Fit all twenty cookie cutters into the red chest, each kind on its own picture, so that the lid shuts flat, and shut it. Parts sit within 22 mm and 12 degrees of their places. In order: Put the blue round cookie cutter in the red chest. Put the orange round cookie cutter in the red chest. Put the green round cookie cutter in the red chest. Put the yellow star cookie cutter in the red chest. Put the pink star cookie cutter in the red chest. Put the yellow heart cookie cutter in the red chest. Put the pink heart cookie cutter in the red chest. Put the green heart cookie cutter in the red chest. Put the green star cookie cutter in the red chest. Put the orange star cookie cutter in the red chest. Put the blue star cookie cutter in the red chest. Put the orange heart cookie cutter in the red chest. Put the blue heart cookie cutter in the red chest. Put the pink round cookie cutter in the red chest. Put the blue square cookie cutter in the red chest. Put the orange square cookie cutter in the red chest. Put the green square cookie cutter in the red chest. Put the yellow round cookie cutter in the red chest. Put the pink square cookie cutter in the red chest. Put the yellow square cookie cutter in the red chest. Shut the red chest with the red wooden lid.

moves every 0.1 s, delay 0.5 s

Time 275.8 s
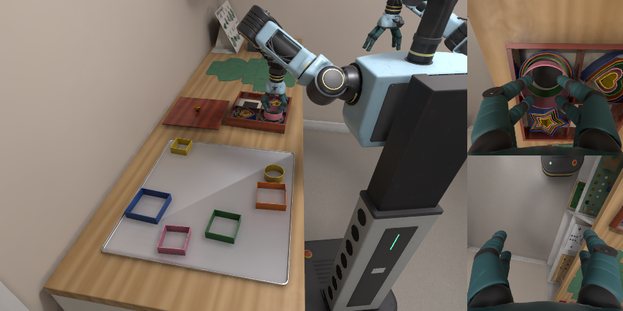C539 R664603574499600501400499491112t519434631i519566631m481566631r481434631e710580522 L548659540502600499404502528034t518525631i519475631m481476631r481524631e520559485

L500499498
Li500461497r500539497
Lt504530499r500540497
L500500499
Lt504531499i500460497
Lr500541497
hold
Li500459497
Lr500542496
hold
Lt504532499i500458496
Lr500543496
Lm500453495
hold
L501501499i500457496r500544496
L501503499r500544495
L500506499
L500507499r500545495
L500509499
L500510498
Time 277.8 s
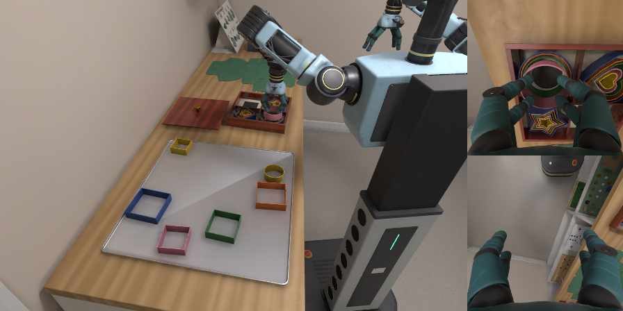C539 R665603574499600501400499491112t519434631i519566631m481566631r481434631e710580522 L548660540502600499404502528034t518525631i519475631m481476631r481525631e520559485

L500511499
L500511499i500456496
L500509499
L500508499t505533499
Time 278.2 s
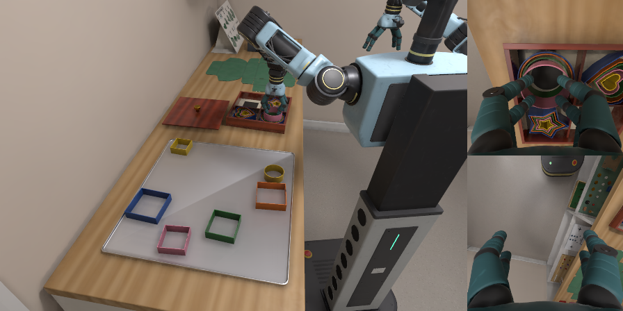C539 R665603574499600501400499491112t519434631i519566631m481566631r481434631e710580522 L548661540502600499404502528034t518526631i519475631m481477631r481525631e520559486

L500506499i500456496
Li500456495
L501501499i500455495
L501500499
